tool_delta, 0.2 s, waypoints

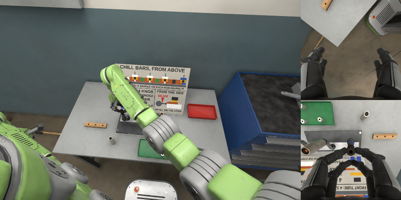R -155 660 406, 0 100 0, -100 0 8, 15, tips 18 -15 146, 18 16 146, -18 7 146, -18 -4 146. L -498 634 180, 0 100 0, 58 0 -82, 126, tips 18 74 147, 18 -74 146, -18 -74 146, -18 74 147. Base. Head 5 55. Camera 1653, 0 82 57, 100 0 0

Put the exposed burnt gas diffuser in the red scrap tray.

R500501496501499501486t500511495i500483493m500485492r500516492 L501500500500500501500t500500500i500501500m500501500r500500500 B500500500 E501501
